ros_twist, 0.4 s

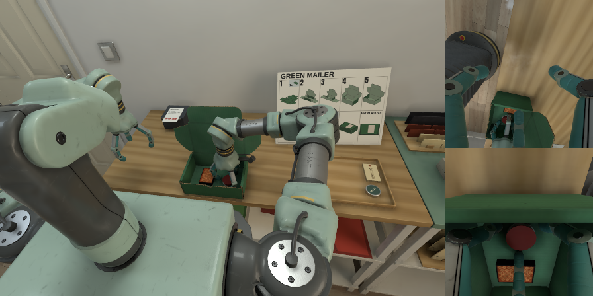R 465 -30 819, 0 0 -100, -87 50 0, 64, tips 0 -37 147, 35 21 146, -36 21 146. L 438 294 990, 0 0 -100, 70 71 0, 100, tips 0 58 147, 50 -29 146, -50 -29 146. Base. Camera -69 -185 1506, 70 21 -69, 19 -98 -11

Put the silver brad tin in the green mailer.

right_twist: {linear: {x: 0.002, y: -0.031, z: 0.192}, angular: {x: 0.00, y: 0.00, z: 0.00}}
right_gripper: {position: 0.058}
right_thumb: {thumb_x: 0.000, thumb_y: 0.000, thumb_z: 0.000}
right_index: {index_x: -0.008, index_y: -0.005, index_z: 0.000}
right_middle: {middle_x: 0.012, middle_y: -0.007, middle_z: 0.000}
left_twist: {linear: {x: 0.001, y: 0.000, z: 0.000}, angular: {x: 0.00, y: 0.00, z: 0.00}}
left_gripper: {position: 0.101}
left_thumb: {thumb_x: 0.000, thumb_y: 0.000, thumb_z: 0.000}
left_index: {index_x: 0.000, index_y: 0.000, index_z: 0.000}
left_middle: {middle_x: 0.000, middle_y: 0.000, middle_z: 0.000}
cmd_vel: {linear: {x: 0.000, y: 0.000}, angular: {z: 0.000}}
